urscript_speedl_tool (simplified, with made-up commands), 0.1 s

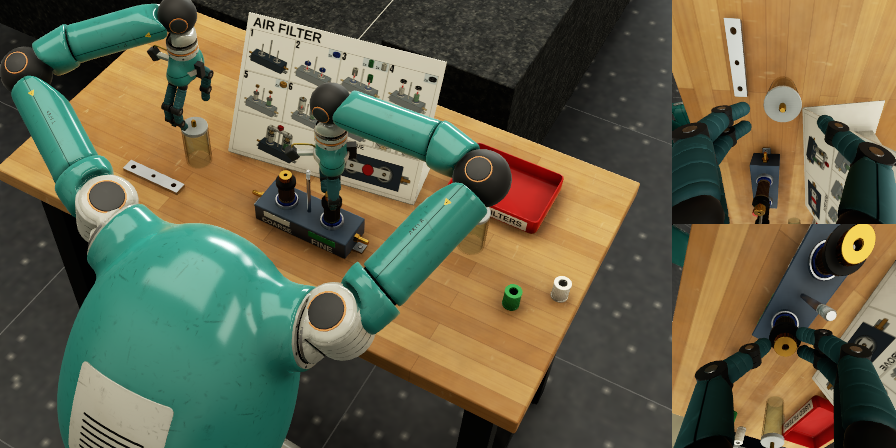R -7 1371 1214, 1 100 0, -8 0 100, 28, tips 0 -23 145, 12 21 146, -12 22 147. L -290 1349 1427, 0 100 0, 50 0 87, 74, tips 0 46 145, 12 -45 146, -12 -45 146. Base. Camera 2337, 0 77 64, 100 0 0

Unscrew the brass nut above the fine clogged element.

right: speedl(in_tool([0.010, -0.003, -0.002, -0.04, 0.03, 2.26]), a=5)
right: rq_move(188)
right: set_thumb([0.000, 0.000, 0.000])
right: set_index([0.000, -0.014, 0.000])
right: set_middle([0.000, 0.000, 0.000])
left: speedl(in_tool([0.000, 0.000, 0.000, 0.00, 0.00, 0.00]), a=5)
left: rq_move(104)
left: set_thumb([0.000, 0.000, 0.000])
left: set_index([0.000, 0.000, 0.000])
left: set_middle([0.000, 0.000, 0.000])
set_base([0.000, 0.000, 0.00])
